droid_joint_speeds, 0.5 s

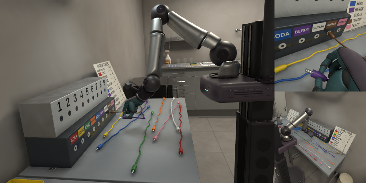R joints 20 55 32 120 54 -54 1, 531 -3 67, 34 18 -92, 50 -87 2, 3, tips 18 32 107, 19 56 109, 7 45 63, -11 43 56, -22 42 51. Torso joints 804. Base. Camera 397 965 416, 7 -97 -21, -100 -5 -7

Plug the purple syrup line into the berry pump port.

[-0.09, 0.18, 0.04, -0.36, 0.53, -0.26, 0.11, 1.00, 0.000, 0.000, 0.000, 0.000, 0.000, 0.000, 0.000, 0.000, 0.000, 0.000, 0.000, 0.000, 0.000, 0.000, 0.000, 0.001, 0.000, 0.000, 0.000]
